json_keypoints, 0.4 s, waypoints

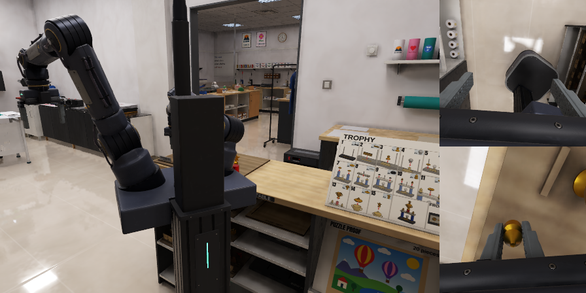R 654 -140 925, -1 0 -100, -56 -83 0, 25. L 278 441 1183, 0 0 -100, 50 -86 0, 110. Base. Camera -874 255 1361, 88 -40 -27, -41 -91 0
{"right": {"points": [654.7, -140.2, 1045.2, 666.5, -121.2, 925.2, 641.5, -158.3, 925.2]}, "left": {"points": [277.8, 440.9, 1303.2, 310.6, 384.7, 1183.2, 245.3, 497.1, 1183.2]}, "base": [0.0, 0.0, 0.000]}

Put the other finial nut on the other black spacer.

{"right": {"points": [615.8, -199.1, 1117.7, 620.3, -190.0, 997.7, 610.8, -207.6, 997.7]}, "left": {"points": [277.5, 441.0, 1303.2, 310.3, 384.9, 1183.2, 245.0, 497.3, 1183.3]}, "base": [0.0, -0.1, 0.000]}
